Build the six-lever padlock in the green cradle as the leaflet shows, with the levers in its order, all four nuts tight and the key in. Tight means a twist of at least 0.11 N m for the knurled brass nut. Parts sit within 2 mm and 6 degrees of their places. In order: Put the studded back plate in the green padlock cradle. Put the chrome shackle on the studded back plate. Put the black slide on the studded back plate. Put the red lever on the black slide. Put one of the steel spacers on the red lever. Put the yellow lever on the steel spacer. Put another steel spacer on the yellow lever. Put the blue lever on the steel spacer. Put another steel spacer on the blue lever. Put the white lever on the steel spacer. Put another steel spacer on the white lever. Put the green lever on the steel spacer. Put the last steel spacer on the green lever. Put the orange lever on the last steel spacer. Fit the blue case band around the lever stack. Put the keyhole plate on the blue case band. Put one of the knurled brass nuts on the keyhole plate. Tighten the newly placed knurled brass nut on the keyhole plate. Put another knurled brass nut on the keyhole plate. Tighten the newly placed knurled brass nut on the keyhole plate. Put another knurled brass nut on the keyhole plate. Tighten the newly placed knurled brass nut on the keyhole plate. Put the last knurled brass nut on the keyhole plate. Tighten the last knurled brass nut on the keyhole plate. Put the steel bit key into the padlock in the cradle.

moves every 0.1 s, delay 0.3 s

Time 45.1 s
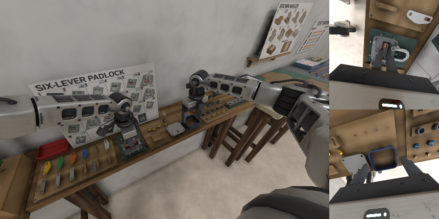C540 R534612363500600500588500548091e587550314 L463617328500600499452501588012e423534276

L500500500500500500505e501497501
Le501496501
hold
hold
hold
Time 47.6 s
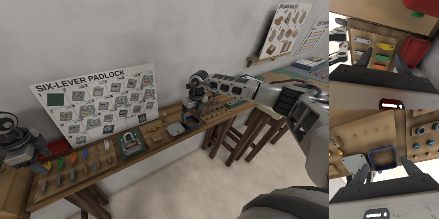C540 R534613363500600500588500548091e587550314 L390614304500600500453500588064e382528239

hold
hold
hold
hold
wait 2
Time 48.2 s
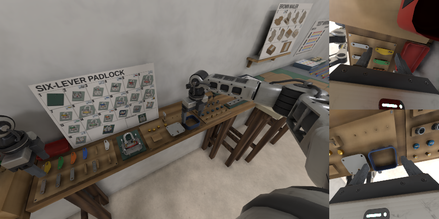C540 R534613363500600500588500548091e587550314 L388616303500600500453500588064e381530238

L500504500
L499507501
L499509500
L500508500
L500505500
Le502496504
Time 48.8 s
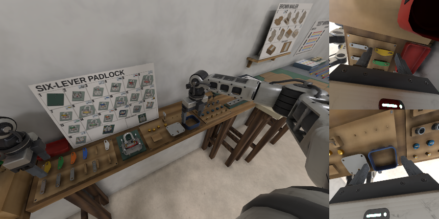C540 R534613363500600500588500548091e587550314 L388618303500600500453500588064e381531238

hold
L500499500500499501488
hold
L500500500500500500500
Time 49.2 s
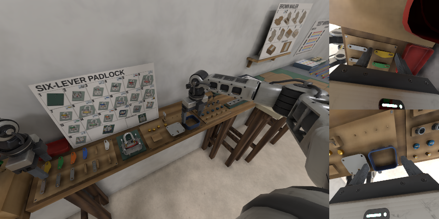C540 R534613363500600500588500548091e587550314 L388619303500600500453500588064e382531239

hold
L500500500500500500495
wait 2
L500493500
L502487501500501500500
L510488503500506500500
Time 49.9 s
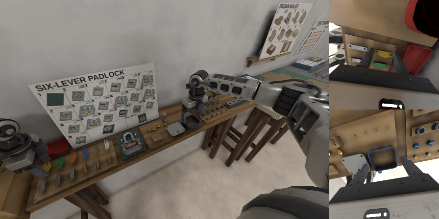C540 R534612363500600500588500548091e587550314 L388619303500600500452500588055e382530240

L520493507500512500500
L534494512500521500500
L545493515499528500500
L553492518499531500500
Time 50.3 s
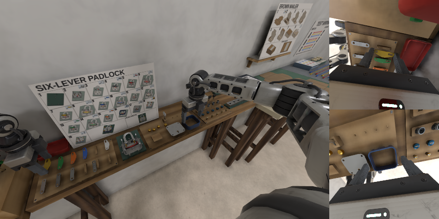C540 R534612363500600500588500548091e587550314 L391615304500600500458500591055e382528239

L556493519500533499500
L558493519500535499500
L558493519500535499500
L557493519500534500500e531500531
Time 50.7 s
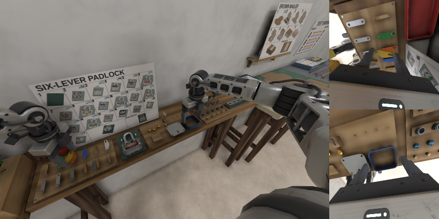C540 R534612363500600500588500548091e587550314 L411612311500600500499500600055e387527248

L556494519501535500500e534500530
L556496519501534499500e535504527
L554498518500531499500e537507525
L545499516500527500500
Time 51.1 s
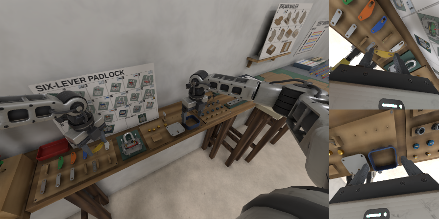C540 R534613363500600500588500548091e587550314 L437609319500600500550500586055e399528261

L535501512501522500500
L522504507501514500500
L512507504500506500500
L505505502500502500500
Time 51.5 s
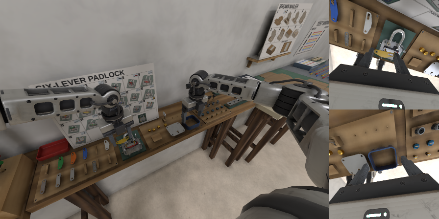C540 R534613363500600500588500548091e587550314 L458609327500600500583500556055e415530272

hold
hold
L499500500
hold
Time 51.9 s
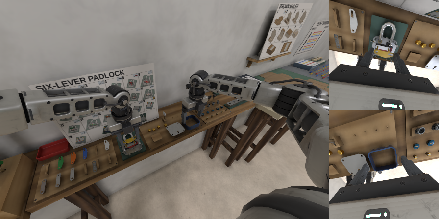C540 R534613363500600500588500548091e587550314 L463610328500600500588500548055e421532275

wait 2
L500505500
L500510500
L500513500
L500512500
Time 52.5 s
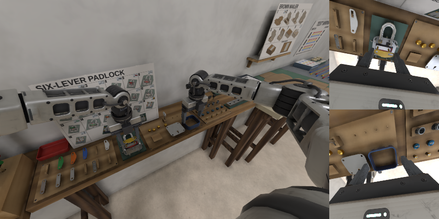C540 R534613363500600500588500548091e587550314 L463611328500600500588500548055e420532275

L500512500
L500512500
L500507500
hold
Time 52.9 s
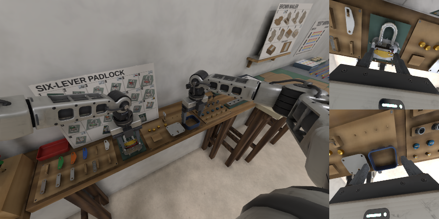C540 R534613363500600500588500548091e587550315 L463616328500600500588500548055e421535275

hold
L500500500500500500514
L500500500500500500506
hold
hold
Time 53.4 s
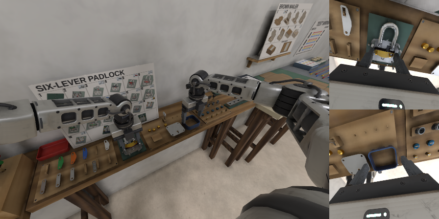C540 R534613363500600500588500548091e587550314 L463619328500600500588500548055e422537275

hold
hold
L500493500
L499485500
L496477498
